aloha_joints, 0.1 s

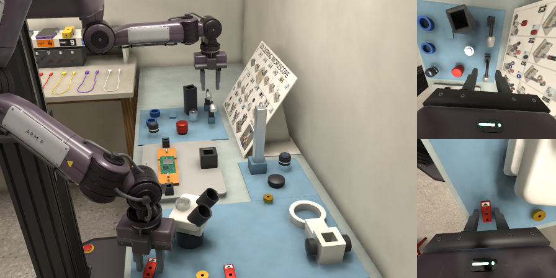R joints -31 6 25 91 -35 -59 117, 211 -373 13, -1 0 -100, 97 -25 -1, 34. L joints -2 -1 13 95 -4 -92 -99, 431 305 149, 0 0 -100, 100 1 0, 40. Torso joints 887. Base. Camera 269 -968 655, 10 86 -49, 99 -12 -1
[-0.042, -0.011, 0.233, 1.657, -0.066, -1.609, -1.728, 0.37, -0.550, 0.106, 0.434, 1.580, -0.615, -1.025, 2.036, 0.31, 0.887, 0.000, 0.000, 0.000]

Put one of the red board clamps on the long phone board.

[-0.042, -0.011, 0.233, 1.657, -0.066, -1.609, -1.728, 0.37, -0.550, 0.106, 0.434, 1.581, -0.615, -1.025, 2.036, 0.09, 0.887, 0.000, 0.000, 0.000]
